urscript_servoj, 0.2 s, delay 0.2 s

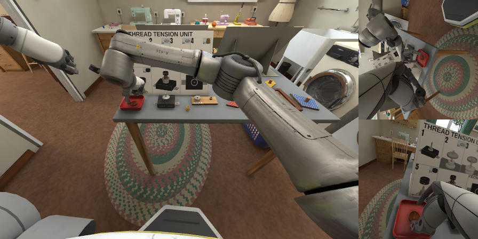R joints 97 7 -63 75 -129 88 -75, 584 270 845, 8 33 -94, 97 -24 0, 28, tips 14 21 134, 17 82 135, 7 48 72, -11 45 64. L joints 133 109 -124 100 -58 57 83, 553 466 981, 64 31 -71, -10 94 32, 12, tips 15 -30 134, 16 -69 135, 7 -49 69, -11 -46 61. Torso joints 481. Base. Head 5 46. Camera 135 10 1180, 69 5 -72, 8 -100 0
servoj([1.6961, 0.1234, -1.1046, 1.3148, -2.2455, 1.5389, -1.3007]) # right
rq_move(185) # right
set_thumb([0.014, 0.021, 0.134]) # right
set_index([0.017, 0.082, 0.135]) # right
set_middle([0.007, 0.048, 0.072]) # right
set_ring([-0.011, 0.045, 0.064]) # right
servoj([2.3138, 1.9051, -2.1555, 1.7519, -1.0210, 1.0019, 1.4546]) # left
rq_move(225) # left
set_thumb([0.015, -0.030, 0.134]) # left
set_index([0.016, -0.069, 0.135]) # left
set_middle([0.007, -0.049, 0.069]) # left
set_ring([-0.011, -0.046, 0.061]) # left
set_torso([0.481])
set_base([0.000, 0.000, 0.0000])
set_head([0.0797, 0.7997])

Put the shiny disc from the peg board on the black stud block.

servoj([1.7799, 0.2515, -1.1001, 1.4518, -2.2007, 1.6981, -1.1053]) # right
rq_move(181) # right
set_thumb([0.014, 0.019, 0.134]) # right
set_index([0.017, 0.083, 0.135]) # right
set_middle([0.006, 0.047, 0.079]) # right
set_ring([-0.011, 0.043, 0.071]) # right
servoj([2.3128, 1.9058, -2.1565, 1.7536, -1.0216, 0.9997, 1.4544]) # left
rq_move(255) # left
set_thumb([0.013, -0.038, 0.132]) # left
set_index([0.018, -0.061, 0.133]) # left
set_torso([0.482])
set_base([0.000, 0.000, -0.0001])
